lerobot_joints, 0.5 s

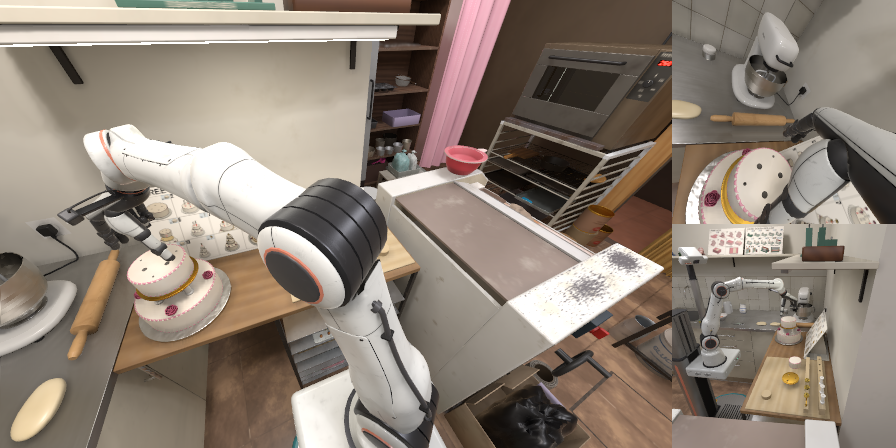R joints -38 16 81 -3 56 -34, 557 457 1173, 0 0 -100, 61 79 0, 136, tips 21 -16 175, 33 149 177, 9 150 177, -15 58 102, -31 53 99. Torso joints 525. Base. Camera 20 129 1599, 70 -26 -66, -35 -94 0
{"j1.pos": -37.9, "j2.pos": 16.0, "j3.pos": 80.6, "j4.pos": -3.2, "j5.pos": 56.0, "j6.pos": -34.2, "grip.pos": 100, "thumb_x.pos": 21.4, "thumb_y.pos": -16.2, "thumb_z.pos": 175.0, "index_x.pos": 33.5, "index_y.pos": 149.1, "index_z.pos": 176.9, "middle_x.pos": 8.6, "middle_y.pos": 149.8, "middle_z.pos": 177.4, "ring_x.pos": -14.9, "ring_y.pos": 57.9, "ring_z.pos": 102.3, "little_x.pos": -30.7, "little_y.pos": 53.3, "little_z.pos": 98.9, "t1.pos": 524.7, "forward.pos": 0.0, "left.pos": 0.0, "turn_left.pos": 0.0}

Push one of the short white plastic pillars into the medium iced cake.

{"j1.pos": -36.3, "j2.pos": 15.4, "j3.pos": 81.7, "j4.pos": -1.8, "j5.pos": 56.0, "j6.pos": -36.6, "grip.pos": 86, "thumb_x.pos": 21.4, "thumb_y.pos": 1.3, "thumb_z.pos": 176.5, "index_x.pos": 33.4, "index_y.pos": 136.2, "index_z.pos": 178.2, "middle_x.pos": 8.7, "middle_y.pos": 136.0, "middle_z.pos": 177.7, "ring_x.pos": -13.8, "ring_y.pos": 57.3, "ring_z.pos": 94.0, "little_x.pos": -30.0, "little_y.pos": 55.4, "little_z.pos": 84.8, "t1.pos": 524.6, "forward.pos": 0.0, "left.pos": -0.1, "turn_left.pos": 0.0}
